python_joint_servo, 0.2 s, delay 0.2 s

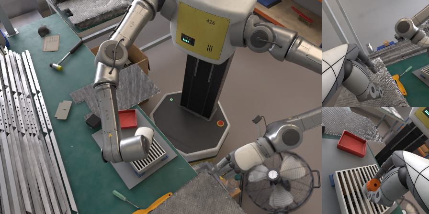R joints 89 14 -99 42 -56 105 24, 591 15 76, -1 2 -100, -95 -32 0, 15, tips 15 29 134, 16 74 135, 7 48 69, -11 45 62. L joints 27 94 -44 128 29 -11 72, 589 307 218, 33 -41 -85, -82 32 -47, 23, tips 14 -23 134, 16 -78 135, 7 -47 80, -11 -43 72. Torso joints 658. Base. Camera 976 303 1026, -51 -28 -82, -51 86 2
right.servo_j([1.559, 0.239, -1.725, 0.738, -0.972, 1.834, 0.410])
right.gripper.move(0.015)
right.move_thumb(0.015, 0.029, 0.134)
right.move_index(0.016, 0.074, 0.135)
right.move_middle(0.007, 0.048, 0.069)
right.move_ring(-0.011, 0.045, 0.062)
left.servo_j([0.471, 1.635, -0.764, 2.226, 0.504, -0.189, 1.256])
left.gripper.move(0.023)
left.move_thumb(0.014, -0.023, 0.134)
left.move_index(0.016, -0.078, 0.135)
left.move_middle(0.007, -0.047, 0.080)
left.move_ring(-0.011, -0.043, 0.072)
torso.move(0.658)
base.move(0.000, 0.000, 0.000)

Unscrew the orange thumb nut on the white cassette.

right.servo_j([1.718, 0.194, -1.857, 0.957, -1.265, 1.794, -0.251])
right.gripper.move(0.001)
right.move_thumb(0.015, 0.040, 0.131)
right.move_index(0.018, 0.065, 0.133)
right.move_middle(0.007, 0.048, 0.068)
right.move_ring(-0.011, 0.047, 0.061)
left.servo_j([0.482, 1.641, -0.768, 2.229, 0.512, -0.189, 1.256])
left.move_middle(0.007, -0.047, 0.081)
torso.move(0.654)
